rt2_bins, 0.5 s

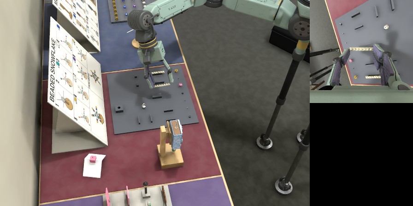R 785 64 77, -24 32 -92, 91 -26 -32, 63. Base. Camera 980 1059 1110, -11 -65 -75, -98 17 0

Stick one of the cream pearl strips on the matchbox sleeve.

0 128 164 146 163 170 89 128 128 128 128
